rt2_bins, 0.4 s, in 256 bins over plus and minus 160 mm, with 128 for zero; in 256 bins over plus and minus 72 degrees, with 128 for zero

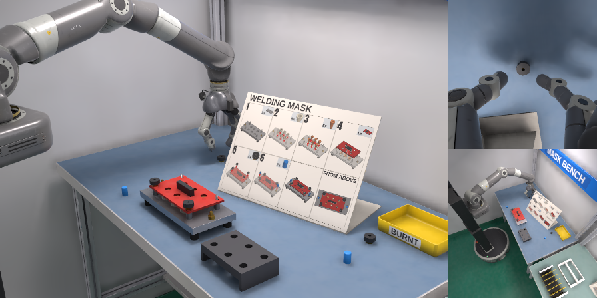R 777 -75 69, -2 0 -100, 96 -28 -2, 44, tips 0 -35 176, 30 124 157, 0 32 178, -30 125 157. Base. Camera -533 -1125 685, 73 58 -36, 61 -79 -3

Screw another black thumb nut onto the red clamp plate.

0 129 128 116 128 128 128 181 128 128 128 128 128 128 128 128 128 128 128 128 128 128 128
